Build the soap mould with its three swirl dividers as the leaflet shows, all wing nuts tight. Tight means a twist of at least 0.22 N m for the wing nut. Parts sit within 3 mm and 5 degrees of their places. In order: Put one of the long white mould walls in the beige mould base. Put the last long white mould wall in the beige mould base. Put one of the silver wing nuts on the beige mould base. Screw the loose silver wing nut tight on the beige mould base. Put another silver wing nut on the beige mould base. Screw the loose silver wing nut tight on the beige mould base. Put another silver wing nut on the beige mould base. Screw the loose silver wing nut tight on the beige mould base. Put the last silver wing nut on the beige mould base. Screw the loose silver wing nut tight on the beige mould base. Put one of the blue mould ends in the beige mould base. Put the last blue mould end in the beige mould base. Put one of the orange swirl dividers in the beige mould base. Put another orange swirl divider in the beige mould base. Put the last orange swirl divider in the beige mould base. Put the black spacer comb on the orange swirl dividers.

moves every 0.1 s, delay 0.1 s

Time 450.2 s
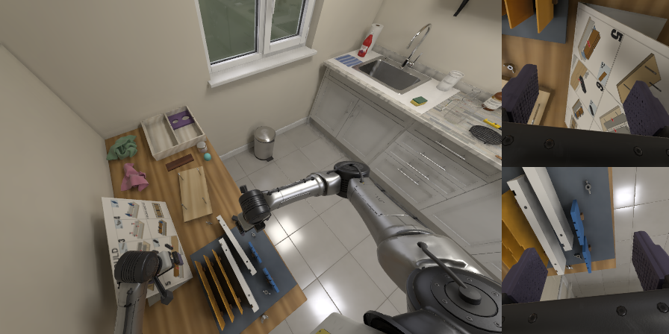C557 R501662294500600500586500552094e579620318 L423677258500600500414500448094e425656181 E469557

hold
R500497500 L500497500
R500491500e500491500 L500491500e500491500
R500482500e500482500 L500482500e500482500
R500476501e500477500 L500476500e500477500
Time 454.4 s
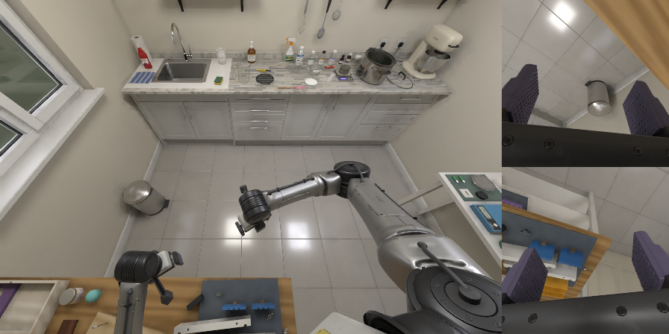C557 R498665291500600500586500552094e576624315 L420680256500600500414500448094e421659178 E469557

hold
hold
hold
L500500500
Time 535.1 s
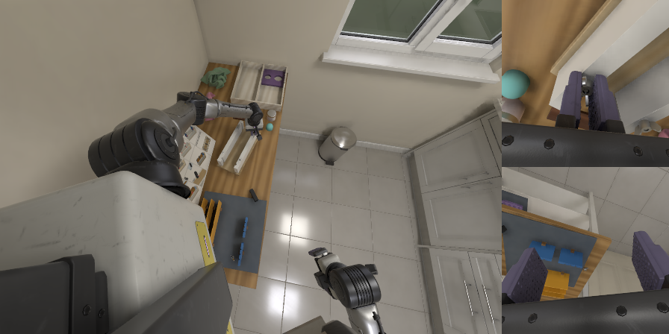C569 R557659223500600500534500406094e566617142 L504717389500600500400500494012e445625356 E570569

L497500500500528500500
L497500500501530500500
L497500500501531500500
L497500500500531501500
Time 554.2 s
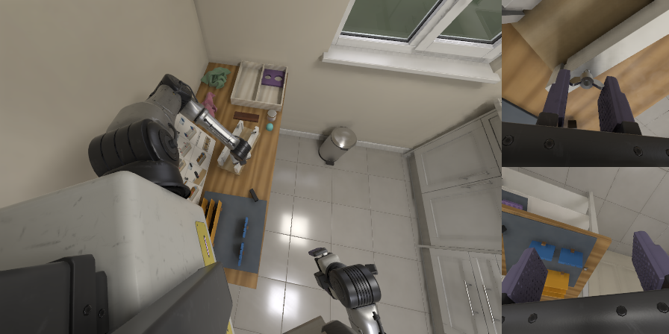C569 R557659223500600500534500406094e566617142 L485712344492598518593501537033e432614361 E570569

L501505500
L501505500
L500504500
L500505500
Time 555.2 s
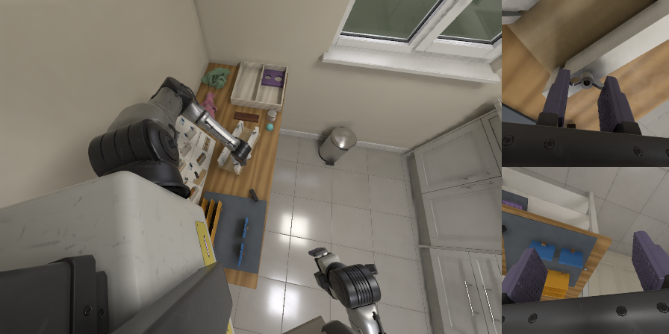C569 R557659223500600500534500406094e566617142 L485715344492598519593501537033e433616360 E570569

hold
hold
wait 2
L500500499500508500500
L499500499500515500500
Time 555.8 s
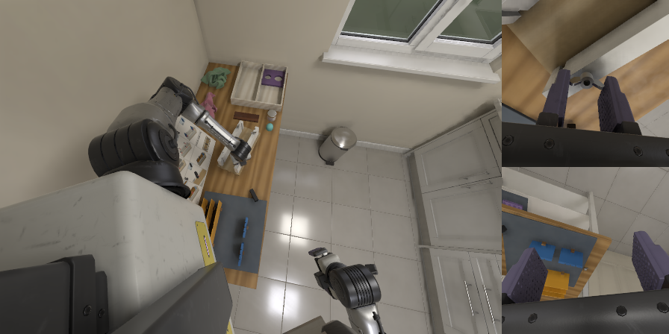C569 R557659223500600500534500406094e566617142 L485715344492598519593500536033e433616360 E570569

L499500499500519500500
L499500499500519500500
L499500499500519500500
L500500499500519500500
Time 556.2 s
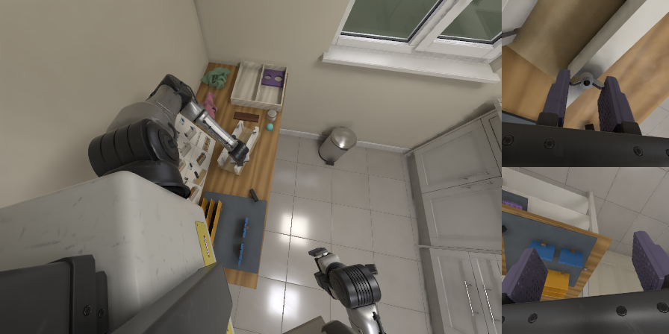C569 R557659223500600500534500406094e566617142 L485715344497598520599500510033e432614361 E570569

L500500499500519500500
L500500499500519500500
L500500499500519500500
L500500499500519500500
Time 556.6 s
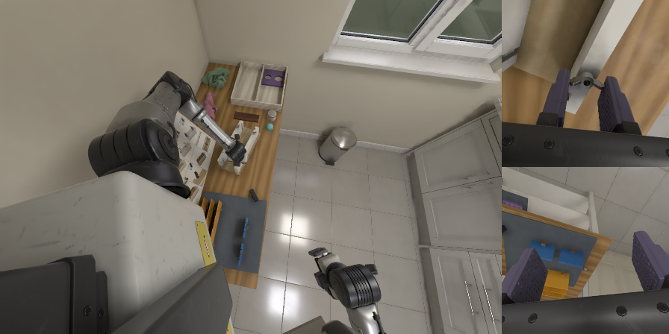C569 R557659223500600500534500406094e566617142 L484715344503598520598501482033e432612362 E570569

L500500499500519500500
L500500499500518500514
L500500499500511500509
hold
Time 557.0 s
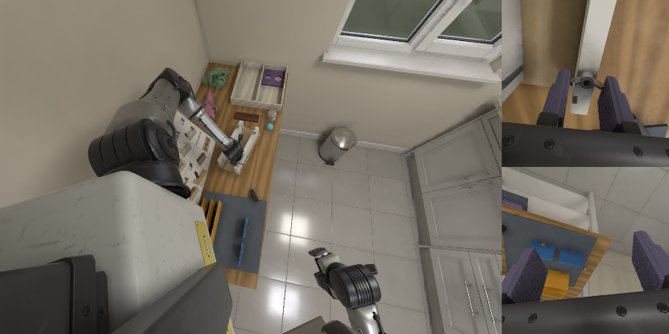C569 R557659223500600500534500406094e566617142 L484715344508598519590501457033e432610363 E570569

L501500498
hold
L500500501500500500500
L500501502499500501500
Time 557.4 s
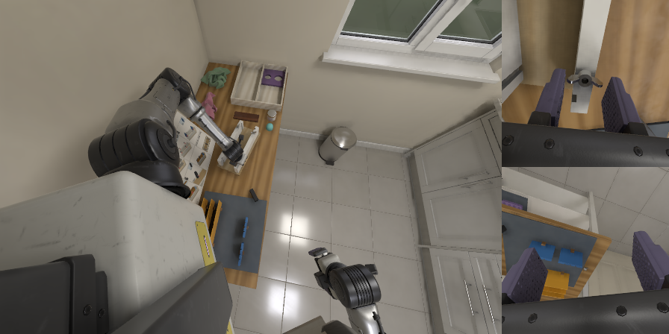C569 R557659223500600500534500406094e566617142 L484715343509598519590500456042e432610363 E570569

L501504504493497503500
L501506503488494504500
L497504492487492505500
L494501478489492505500
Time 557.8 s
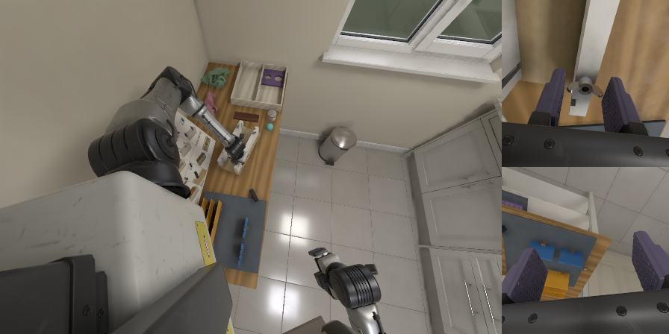C569 R557659223500600500534500406094e566617142 L484716344505599510592500460042e433609364 E570569

L499500479494492503500
L507500492498492501500
L511500510499491500500
L510500524500491500500
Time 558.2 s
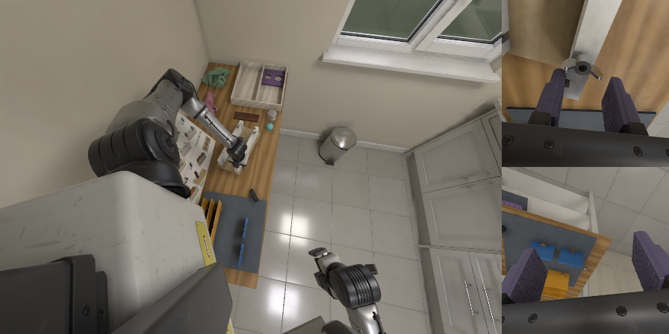C569 R557659223500600500534500406094e566617142 L485717338500600500596500473042e434611364 E570569

L508500532500492500500
L507500533501493500500
L510499523501492500500
L514500510500492499500
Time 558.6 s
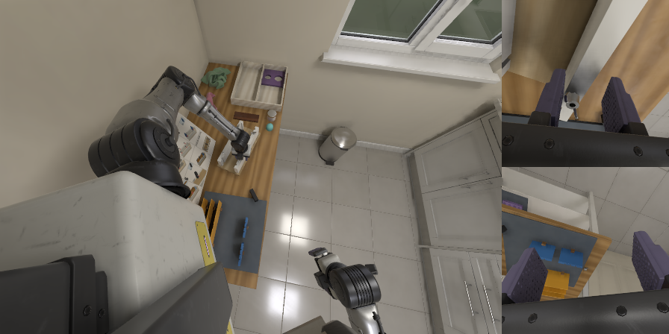C569 R557659223500600500534500406094e566617142 L488717351500600500599501485042e436609364 E570569

L517500501500492499500
L516500496500492500500
L513500485500492500500
L506500475500492499500
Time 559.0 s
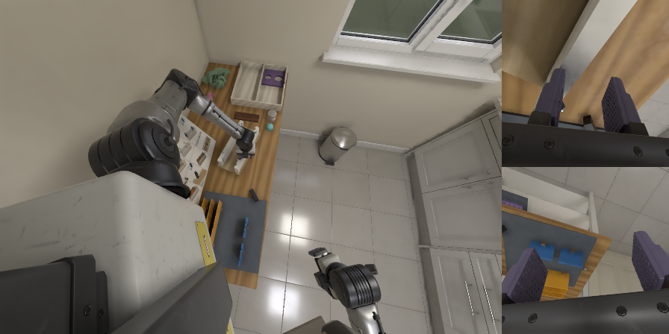C569 R557659223500600500534500406094e566617142 L494717351500600500600500497043e438612364 E570569

L501501470500492500500
L499501470500491500500
L494500480500492500500
L488500491500492500500
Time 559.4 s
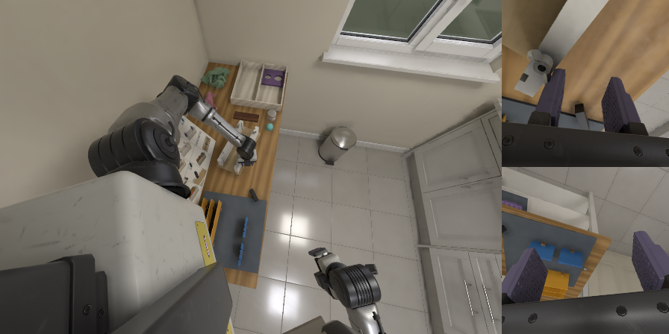C569 R557659223500600500534500406094e566617142 L495717340500600500600500507042e438615362 E570569

L483501498500492500500
L482501503500492500500
L485500514500492501500
L490500526500492500500
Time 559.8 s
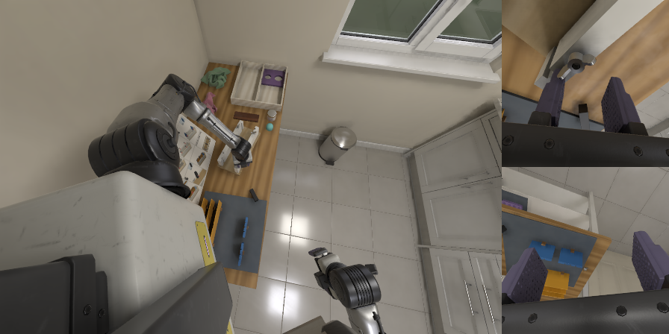C569 R557659223500600500534500406094e566617142 L489717339500600500598500520042e435614362 E570569

L492500534500492500500
L492499534500492500500
L500499525500492500500
L508500515500492500500
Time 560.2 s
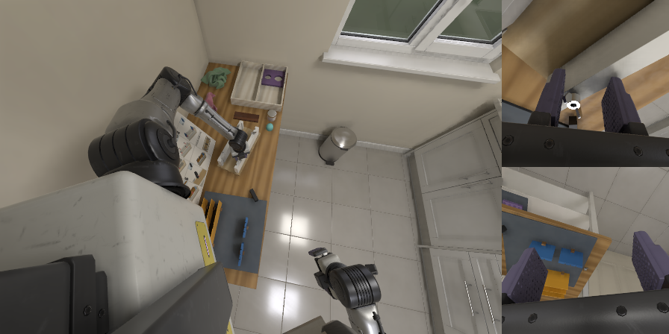C569 R557659223500600500534500406094e566617142 L485717352500600500595500532042e433610364 E570569

L514500509500492500500
L516500503500492500500
L518500492501492499500
L517500481500491499500
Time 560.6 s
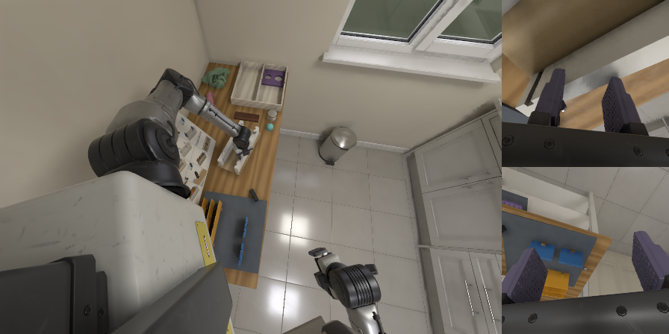C569 R557659223500600500534500406094e566617142 L489717355500600500591501541043e435611364 E570569

L517501472499491499500
L515501471499492500500
L504500479500492500500
L494500486501492500500
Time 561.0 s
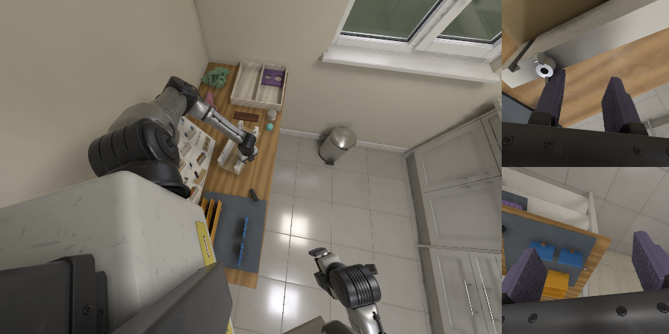C569 R557659223500600500534500406094e566617142 L496717345500600500585500553042e437616361 E570569

L486501491500492500500
L483501494499492500500
L479500507500491501500
L478500519500492501500
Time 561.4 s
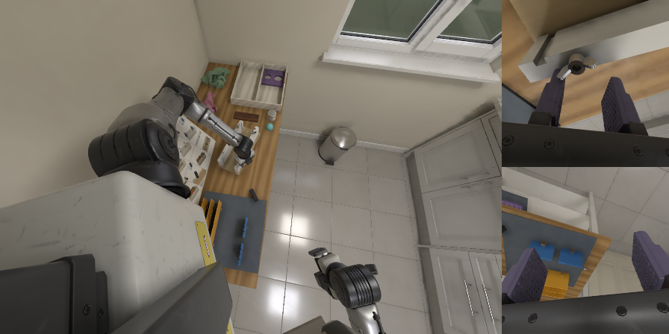C569 R557659223500600500534500406094e566617142 L491717342500600500578500563042e434616361 E570569

L477500524500492500500
L477500526500492500500
L489500522500492500500
L500500518500492500500
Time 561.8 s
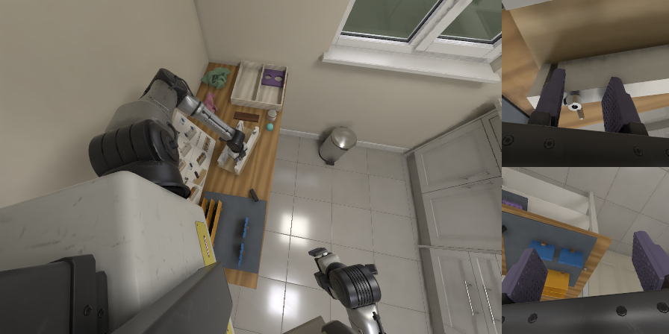C569 R557659223500600500534500406094e566617142 L483717350500600500571500571042e430610363 E570569

L509500515500492500500
L514499511500492500500
L519499501501492500500
L523499490501492500500
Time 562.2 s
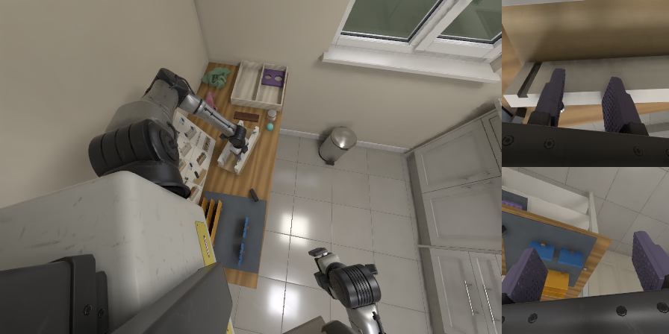C569 R557659223500600500534500406094e566617142 L485717356500600500561500580043e431610363 E570569

L525500484500492500500
L526501482500491499500
L514501483500491500500
L501500484500492500500
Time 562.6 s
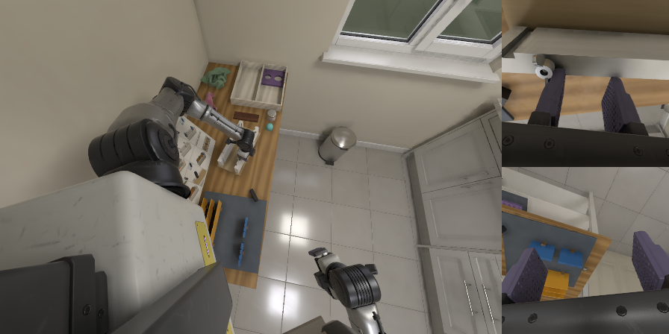C569 R557659223500600500534500406094e566617142 L495717350500600500550500586042e434616361 E570569

L492500485500492500500
L488500487499492500500
L479501496499492500500
L474500507500492500500
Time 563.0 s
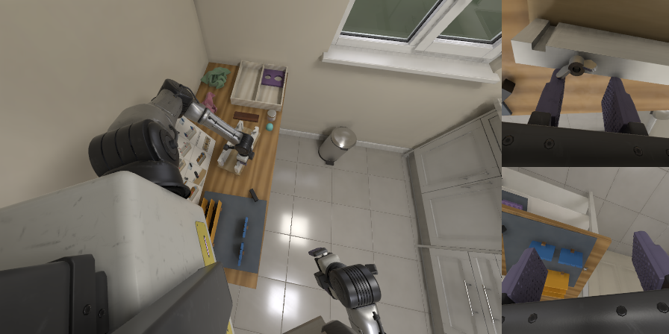C569 R557659223500600500534500406094e566617142 L492717345500600500540500592042e433617360 E570569

L480500507
hold
L500500500
hold
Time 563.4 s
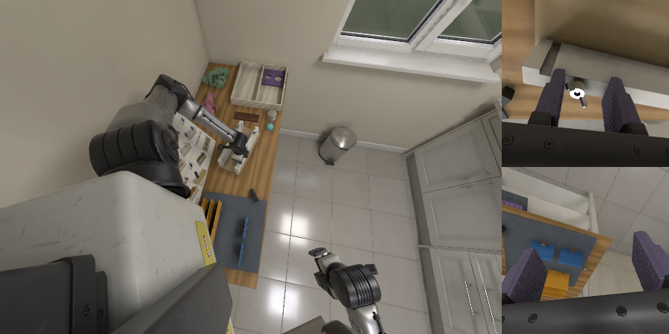C569 R557659223500600500534500406094e566617142 L485717347500600500535500594042e429614361 E570569

L499500500500500500500
hold
L493500502500498500500
L481501507500495500500
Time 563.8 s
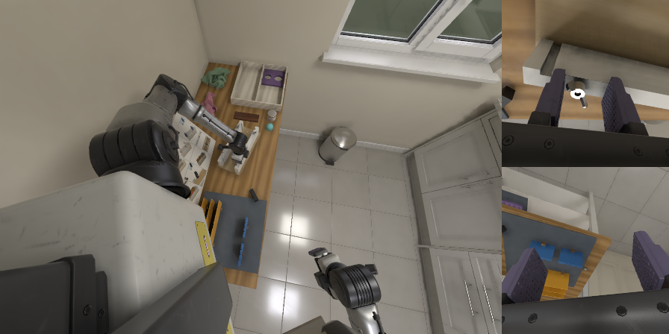C569 R557659223500600500534500406094e566617142 L485717347500600500534500594042e429614361 E570569

L478501512500493500500
L486500515500492500500
L498499516500492500500
L504499517500492500500
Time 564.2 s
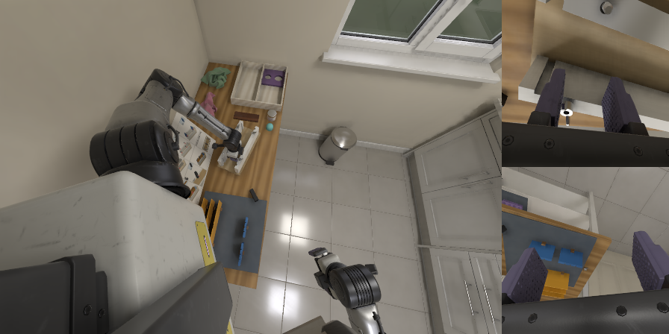C569 R557659223500600500534500406094e566617142 L478717351500600500526500597043e426610362 E570569

L512499513500492500500
L521499505500492500500
L528500499500491500500
L531500496500491499500
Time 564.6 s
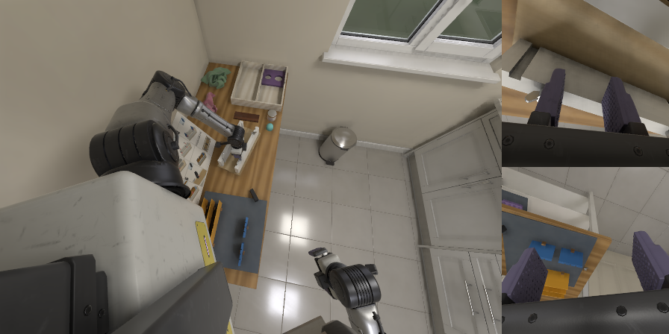C569 R557659223500600500534500406094e566617142 L483717356499600500513501599042e428611362 E570569

L527500493500492499500
L513501489501492500500
L503501485500492500500
L497500483500492500500
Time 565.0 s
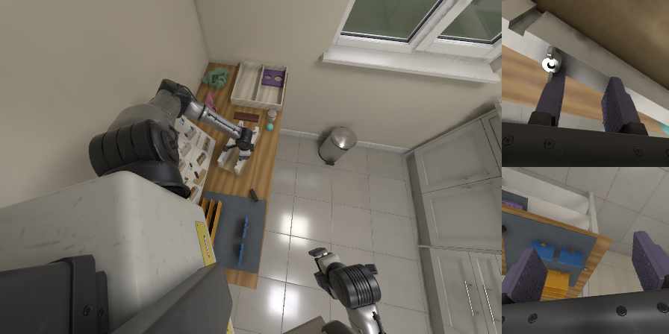C569 R557659223500600500534500406094e566617142 L492717353500600500501500600042e431617359 E570569

L490500483500491500500
L478501488500491500500
L468501494499492500500e485485504
L465501495499492500500
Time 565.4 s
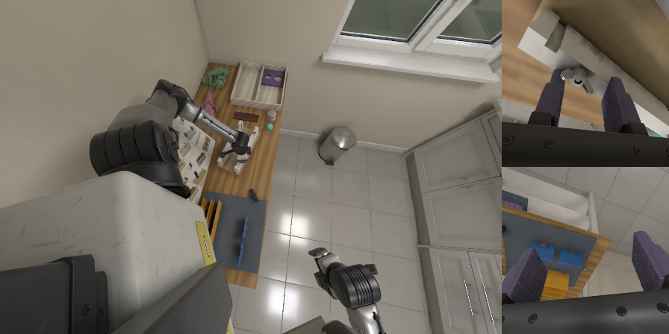C569 R557659223500600500534500406094e566617142 L488717348500600501490499599042e428617359 E570569

L471500500500492500500
L481500507500492500500
L489500513500493500500
L495500516500492500500
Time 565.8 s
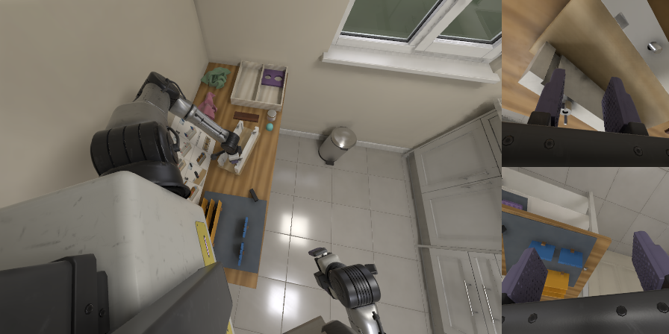C569 R557659223500600500534500406094e566617142 L476718348500600500477500597043e423611360 E570569

L504500516500492500500
L516500514500492500500
L526499511500492500500
L529499511500492500500
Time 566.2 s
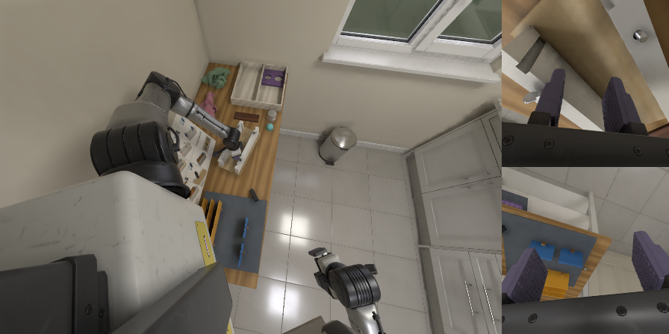C569 R557659223500600500534500406094e566617142 L478718354500600500467500595043e424611360 E570569

L526499507500492500500
L517501496500492500500
L510501488500491500500
L506500483500491500500
